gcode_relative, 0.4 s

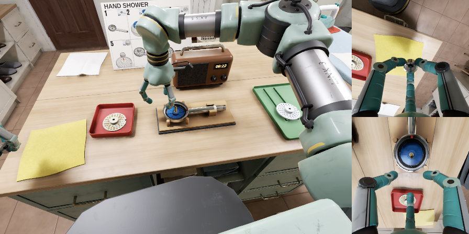R 528 -82 117, 0 0 -100, -81 59 0, 62, tips 0 -39 147, 34 20 147, -34 19 146. L 435 353 140, 0 0 -100, -67 74 0, 24, tips 0 20 147, 17 -10 146, -17 -10 146. Base. Head -15 50. Camera 101 -18 532, 62 -17 -77, -26 -97 0

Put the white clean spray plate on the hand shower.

T1 G91 G1 X-5.4 Y-29.2 Z0.0 A0.0 B0.0 C0.0 S62.3
T2 G91 G1 X0.0 Y0.0 Z0.0 A0.0 B0.0 C0.0 S8.6
